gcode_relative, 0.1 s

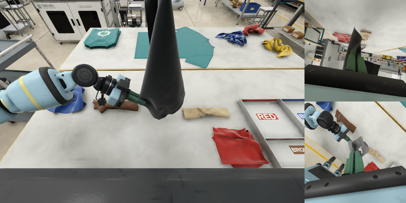R 462 -17 1331, 17 17 -97, 79 -61 3, 2. L 449 37 993, -7 -83 -55, 100 -8 0, 3. Base. Head 0 52. Camera 163 -2 1359, 61 0 -79, 0 -100 0

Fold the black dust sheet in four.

T1 G91 G1 X0.0 Y0.0 Z0.0 A0.0 B0.0 C0.0 S5.5
T2 G91 G1 X0.0 Y0.0 Z0.0 A0.0 B0.0 C0.0 S1.0
M100 (base) -12.0 14.9 0.0
